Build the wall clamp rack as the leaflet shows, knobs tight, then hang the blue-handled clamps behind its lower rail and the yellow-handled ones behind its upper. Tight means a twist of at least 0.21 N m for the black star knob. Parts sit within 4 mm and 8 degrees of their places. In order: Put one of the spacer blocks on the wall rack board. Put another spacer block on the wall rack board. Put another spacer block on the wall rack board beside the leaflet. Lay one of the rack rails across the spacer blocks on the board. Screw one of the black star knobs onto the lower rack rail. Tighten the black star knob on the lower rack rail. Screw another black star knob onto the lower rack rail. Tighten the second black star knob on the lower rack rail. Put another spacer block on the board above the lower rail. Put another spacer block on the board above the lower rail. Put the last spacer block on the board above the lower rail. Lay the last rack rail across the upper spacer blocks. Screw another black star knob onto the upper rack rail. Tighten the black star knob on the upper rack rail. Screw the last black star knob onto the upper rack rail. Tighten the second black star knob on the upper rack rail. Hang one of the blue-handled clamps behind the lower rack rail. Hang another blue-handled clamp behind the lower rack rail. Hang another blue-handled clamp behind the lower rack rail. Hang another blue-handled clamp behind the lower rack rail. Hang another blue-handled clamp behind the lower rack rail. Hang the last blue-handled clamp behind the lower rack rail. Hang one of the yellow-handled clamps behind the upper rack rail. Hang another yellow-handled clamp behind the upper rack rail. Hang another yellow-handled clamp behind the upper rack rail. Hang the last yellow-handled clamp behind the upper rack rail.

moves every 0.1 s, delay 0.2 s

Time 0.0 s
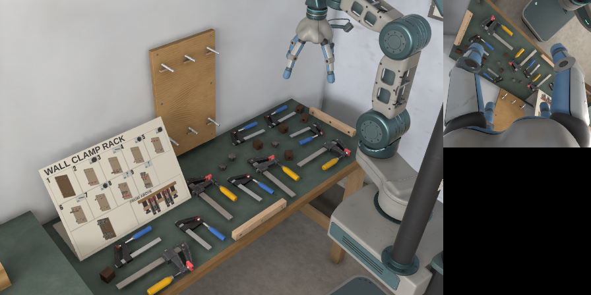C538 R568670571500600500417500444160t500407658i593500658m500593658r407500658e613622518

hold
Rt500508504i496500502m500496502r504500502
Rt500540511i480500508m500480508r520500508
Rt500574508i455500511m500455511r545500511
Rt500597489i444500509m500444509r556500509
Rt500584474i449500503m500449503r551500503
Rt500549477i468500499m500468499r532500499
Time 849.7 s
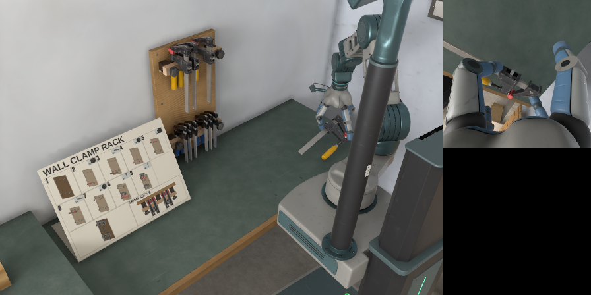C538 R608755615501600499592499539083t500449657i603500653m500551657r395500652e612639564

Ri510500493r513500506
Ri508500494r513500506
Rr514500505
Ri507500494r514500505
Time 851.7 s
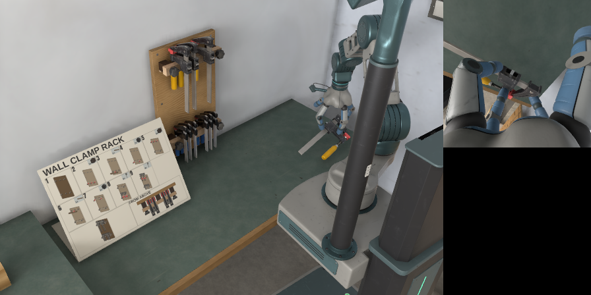C538 R608755615501600499592499539083t500449657i623500639m500551657r461500665e612639564

Rr514500497
Rr512500497
Rr505500499
Rr500500499
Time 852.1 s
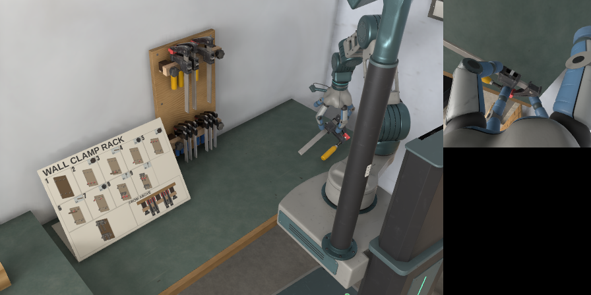C538 R608755615501600499592499539083t500449657i623500639m500551657r469500664e612639564

Rm501463488r498500500
Rm501463488r498500501
hold
hold
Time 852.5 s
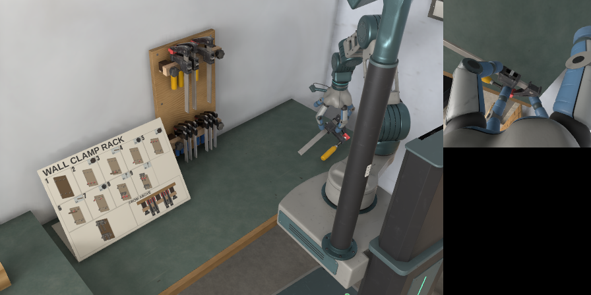C538 R608755615501600499592499539083t500449657i623500639m500551657r467500664e612639564

R499490500500498501500
R498480501502496502500
R496469501504494502500
R493463502506492503500
R491464502507490504500
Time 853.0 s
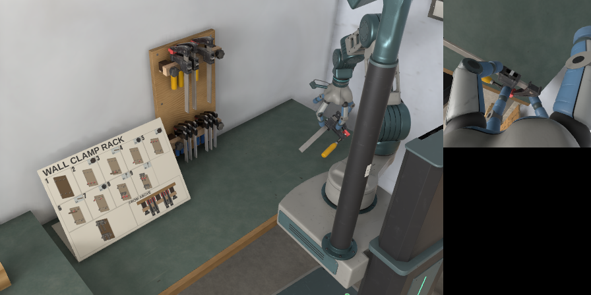C538 R607748616499600503590499544083t500449657i623500639m500551657r467500664e613635559

R491469500508489504500
R491474499508488504500
R490477497508488504500
R490479497508488504500
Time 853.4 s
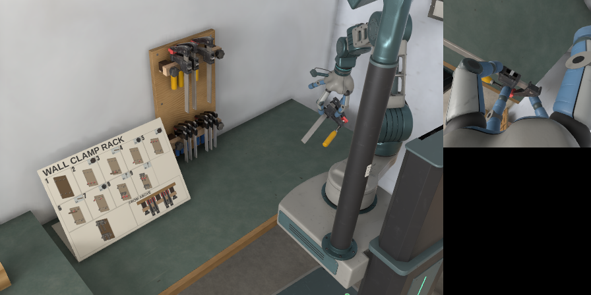C538 R603734616493599514581498558083t500449657i623500639m500551657r467500664e616630547

R490480497508489505500
R490482496509489505500e511496479
R489483495509488504500e511497480
R488484494508488504500
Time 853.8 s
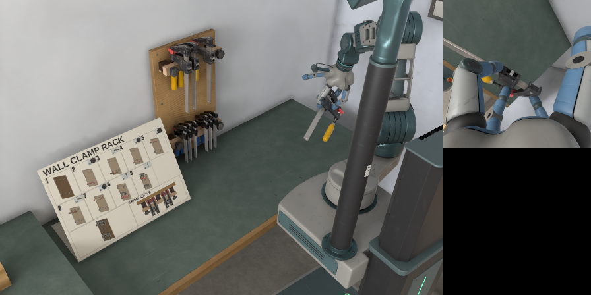C538 R598726615483595526570494571083t500449657i623500639m500551657r467500664e619627538

R487485495508488505500
R487485495508488505500
R487485494509488504500
R486485494509488504500
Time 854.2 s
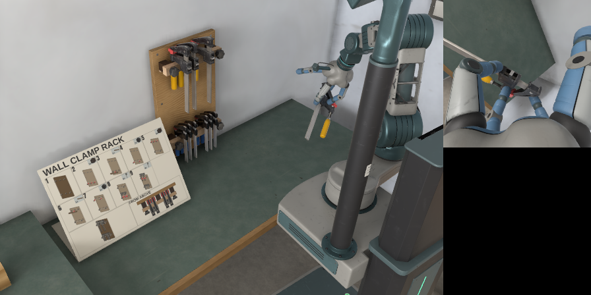C538 R593720613472590533557488581083t500449657i623500639m500551657r467500664e622626530

R486486493508488505500
R486485493508489505500
R485485492509489504500
R484485492509488504500
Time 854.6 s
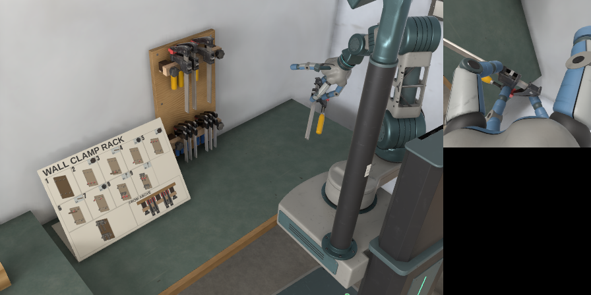C538 R585713611459582540542478588083t500449657i623500639m500551657r467500664e624625525

R484485492508488504500
R484483493508488505500
R483482493509488505500
R483481492509488504500
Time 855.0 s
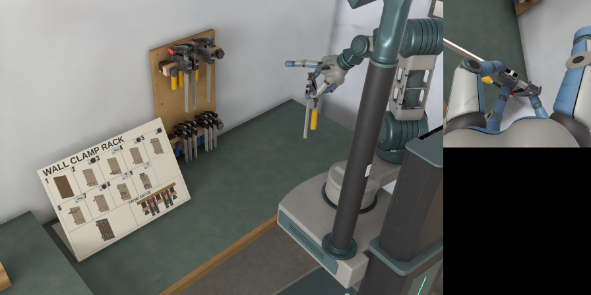C538 R579708608448575542529469591083t500449657i623500639m500551657r467500664e625624521

R482480491509488504500
R480479490509488504500
R479478489509488505500
R477477488508488505500
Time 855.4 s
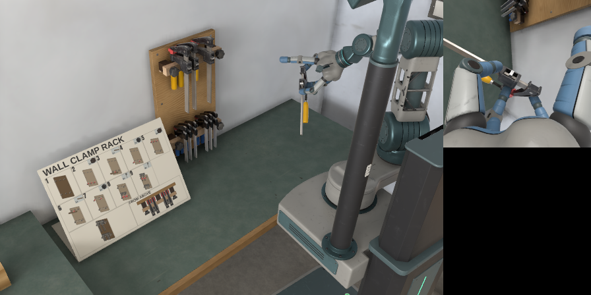C538 R571699604437566541515458590083t500449657i623500639m500551657r467500664e626624518

R475477488508489504500
R472476487509489504500
R471476486509488505500
R472476486509487505500
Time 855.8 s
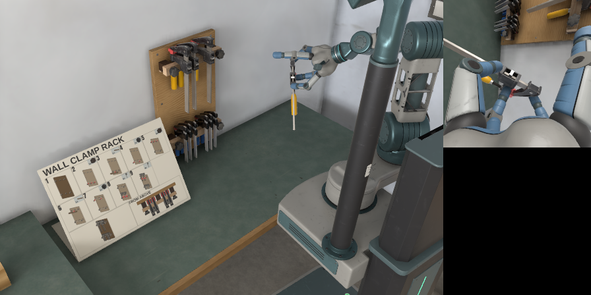C538 R558688598425555537502446584083t500449657i623500639m500551657r467500664e626624516

R472475487509488504500
R471474487509488504500
R471474486509488505500
R473474487509488505500
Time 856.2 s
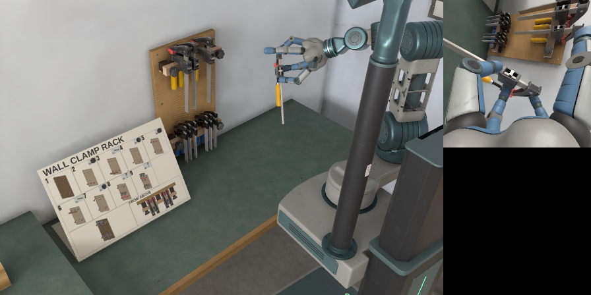C538 R547679593417547530492436577083t500449657i623500639m500551657r467500664e625624516

R474473488509488505500
R474473488509488504500
R476473489509489504500
R478472491510489505500
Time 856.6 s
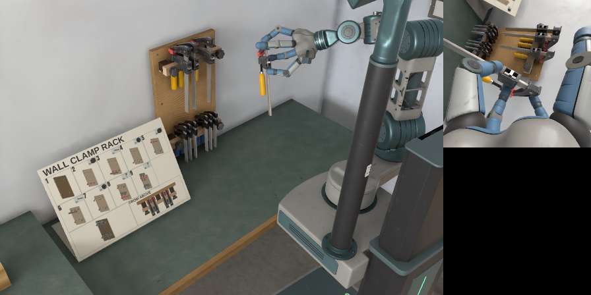C538 R535667588410539520483426565083t500449657i623500639m500551657r467500664e623624519

R480471492509488505500
R482470494509488505500
R482468494509488505500
R482467494509488505500
